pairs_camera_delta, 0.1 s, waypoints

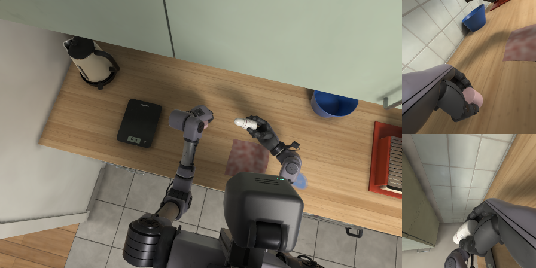R 187 -36 995, -89 -27 -36, -1 -78 62, 33, tips 15 22 124, 23 70 126, 5 70 125, -12 43 56, -28 40 51. L 14 -52 1186, 0 25 97, -81 57 -15, 30, tips 16 -24 124, 22 -69 125, 5 -68 125, -12 -43 56, -28 -40 50. Base. Camera 2094, 0 -24 -97

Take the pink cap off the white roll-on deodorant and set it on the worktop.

R: position x=+0 y=-2 z=+2 rotation rx=-5.9 ry=-4.7 rz=-2.5 grip=-14 thumb thumb_x=+4 thumb_y=+38 thumb_z=-14 index index_x=-2 index_y=-21 index_z=-7 middle middle_x=+0 middle_y=-19 middle_z=-8 ring ring_x=+0 ring_y=+0 ring_z=+0 little little_x=+0 little_y=+0 little_z=+0 | L: position x=-1 y=+4 z=+16 rotation rx=+0.4 ry=+0.1 rz=+0.2 grip=-15 thumb thumb_x=+3 thumb_y=-35 thumb_z=-13 index index_x=-2 index_y=+19 index_z=-7 middle middle_x=+0 middle_y=+16 middle_z=-6 ring ring_x=+0 ring_y=+0 ring_z=+0 little little_x=+0 little_y=+0 little_z=+0
